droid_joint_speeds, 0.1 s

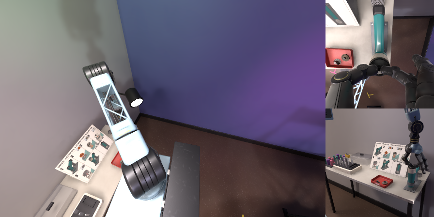R joints 45 65 -4 98 13 18 39, 486 -486 194, 0 0 -100, -15 -99 0, 5, tips 0 -16 157, 30 95 176, 0 12 159, -30 95 176. Torso joints 883. Camera -43 125 1234, 15 -67 -73, -98 -21 0

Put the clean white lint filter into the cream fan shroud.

[0.00, 0.00, 0.00, 0.00, 0.00, 0.00, 0.00, 1.00, 0.000, -0.059, 0.037, 0.000, 0.000, 0.000, 0.000, 0.086, 0.065, 0.000, 0.000, 0.000, 0.000]
